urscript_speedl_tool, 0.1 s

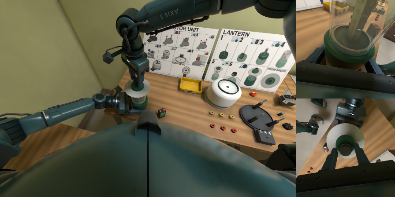R -47 341 333, 0 100 0, -62 -1 78, 44. L -44 527 334, 91 38 17, 18 0 -98, 90. Base. Head 0 55. Camera 551, 0 82 57, 100 0 0

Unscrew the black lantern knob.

speedl(in_tool([0.000, 0.000, 0.000, 0.03, 0.01, 1.51]), a=5) # right
rq_move(152) # right
speedl(in_tool([0.000, 0.000, 0.000, 0.00, 0.00, 0.00]), a=5) # left
rq_move(69) # left
set_base([0.000, 0.000, 0.00])
set_head([0.00, 0.00])
